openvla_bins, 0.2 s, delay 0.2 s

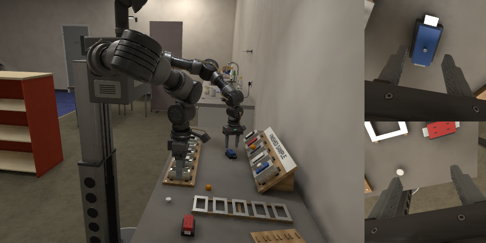R -6 170 863, -2 96 29, -13 29 -95, 70. L 291 141 1448, -3 96 29, -97 4 -23, 51. Base. Camera 619, 2 -96 -29

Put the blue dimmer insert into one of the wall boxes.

128 128 128 128 128 128 163 128 128 128 128 128 128 118 128 128 128
